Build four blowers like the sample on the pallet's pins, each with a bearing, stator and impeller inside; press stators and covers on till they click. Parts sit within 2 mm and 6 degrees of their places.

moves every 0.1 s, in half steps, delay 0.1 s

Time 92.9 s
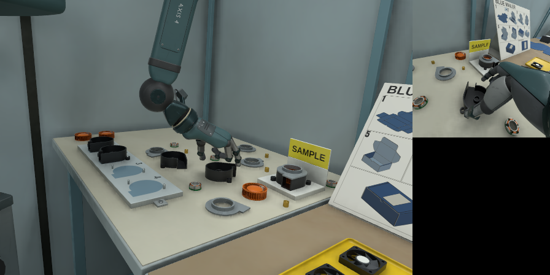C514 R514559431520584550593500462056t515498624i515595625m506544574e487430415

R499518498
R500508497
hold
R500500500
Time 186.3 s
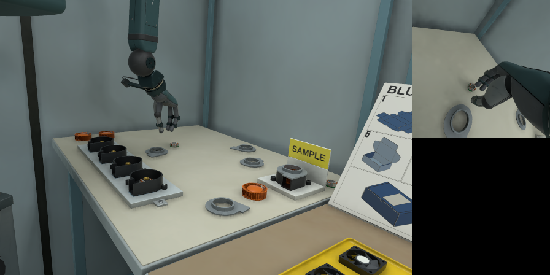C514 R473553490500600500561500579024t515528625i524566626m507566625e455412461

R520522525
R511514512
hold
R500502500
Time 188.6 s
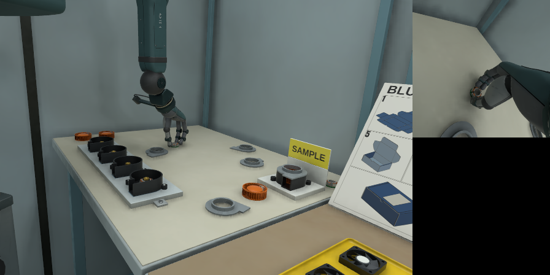C514 R478566497500600500561499579027t515526625i524566626m507569626e456426462

Ri500499499m500494500
R500500500t501505498i499495498m500499499
Rt501510498i499493499m500499499
Rt501512497m500498498
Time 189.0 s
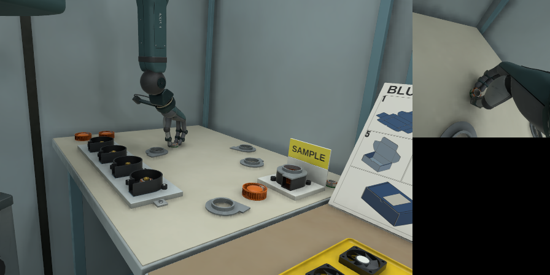C514 R478566497500600500561500579024t515525625i524564626m507564626e456426462

Ri499494499
Rt501510498
Ri499493498m499496499
R500492500
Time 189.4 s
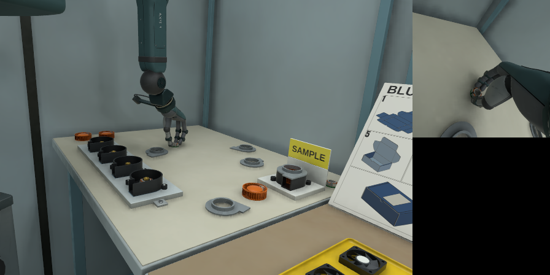C514 R478566497500600500561499579023t514527624i524564626m507565625e456426462

R500476500
R489456495t502511498
R472438488500496500500
R446442477500492500500
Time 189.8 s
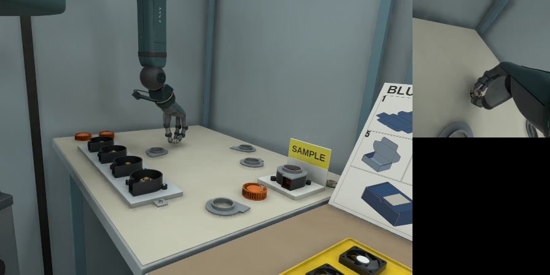C514 R477561497500600501561499579023t514527625i524563626m506565625e456421462

R423466464498490501500t502512497i499493498m500495498
R405488457498488501500t502513497
R400498456500484500500
R397500456500482500500
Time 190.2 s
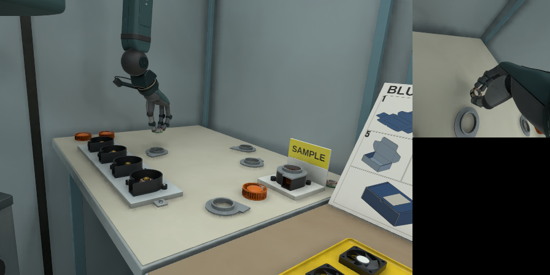C514 R462552489500600500555500584022t514527625i525563626m506565625e450411464

R399502455498482501500
R400502456498480501500
R398502457500478500500
R409504462501480502500
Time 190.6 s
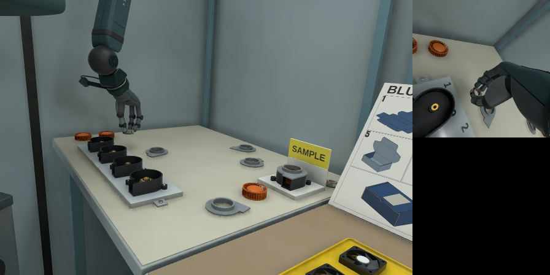C514 R440552479501600500542500591022t514527625i525563626m506565625e440414470

R426510469500482503500
R452518481498486501500
R476524490
R492520499
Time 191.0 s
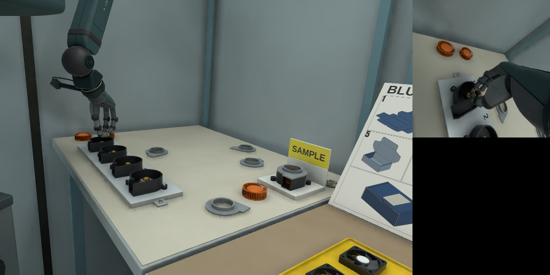C514 R425554472501600500530500595022t514527625i525563626m506565625e430420475

hold
R498502501
hold
hold
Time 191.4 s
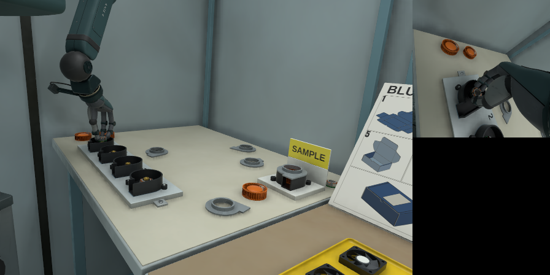C514 R424557472500600500529500596022t514527625i525563626m506565625e429423476

hold
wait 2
R500506500
R501510502
R501512502
